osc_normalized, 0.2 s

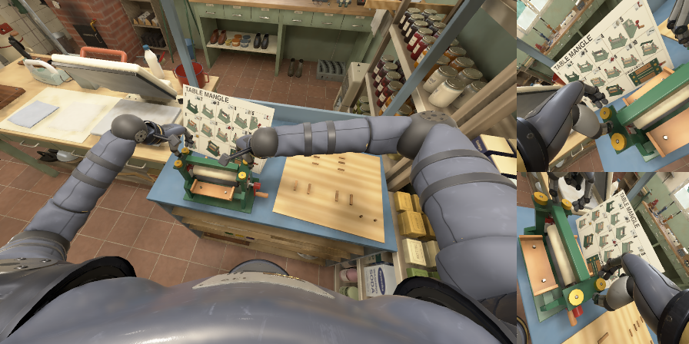R 481 66 220, 0 -1 -100, 86 51 -1, 35, tips 15 22 124, 24 72 126, 6 72 125, -10 40 66, -21 39 59. L 517 293 221, -1 0 -100, -97 25 1, 36, tips 15 -21 124, 24 -72 125, 6 -72 125, -10 -40 66, -21 -39 59. Base. Camera 117 3 746, 52 3 -85, 6 -100 0

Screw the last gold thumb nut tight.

[0.001, -0.005, 0.001, 0.001, -0.002, 0.203, 0.26, 0.000, 0.000, 0.000, 0.000, 0.000, 0.000, 0.000, 0.000, 0.000, 0.000, 0.000, 0.000, 0.000, 0.000, 0.000, 0.000, 0.000, 0.000, -0.003, -0.009, 0.198, 0.26, 0.000, 0.000, 0.000, 0.000, 0.000, 0.000, 0.000, 0.000, 0.000, 0.000, 0.000, 0.000, 0.000, 0.000, 0.000, 0.000, 0.000, 0.000]
